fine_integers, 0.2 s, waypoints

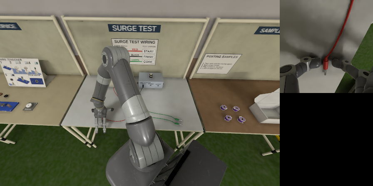R 546 16 4, 7 12 -99, -78 62 2, 26, tips 0 -25 157, 30 124 157, 0 24 160, -30 125 157. Base. Head -45 50. Camera -6 102 895, 46 -45 -77, -71 -71 0
54554,1607,408,-13142,27239,1254,2574,0,-2538,15749,3034,12446,15687,0,2366,15973,-3034,12472,15679,0,0,0,-7851,8717

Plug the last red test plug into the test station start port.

54632,1680,298,-13171,27212,1274,2081,0,-2238,15749,3034,12409,15758,0,1966,15973,-3034,12420,15724,13,0,-5,-7835,8718
